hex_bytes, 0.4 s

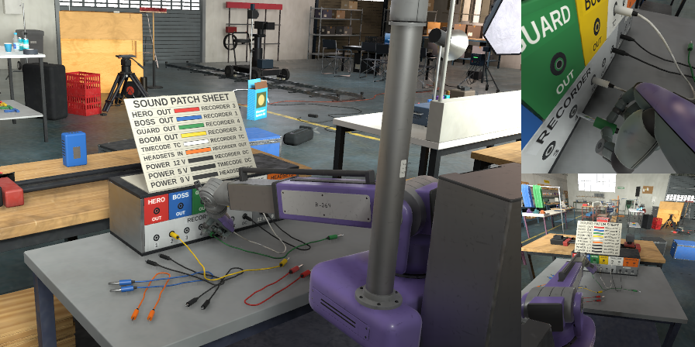R -135 710 1706, -47 85 24, 74 24 63, 0, tips 18 37 104, 19 58 104, 7 33 70, -8 29 64, -17 31 57. Base. Camera 751, 1 28 96, 100 -4 0

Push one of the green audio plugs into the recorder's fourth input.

82280080583B7D782BFE980E8137F380C7F07F1800800800800800800800800800800800800
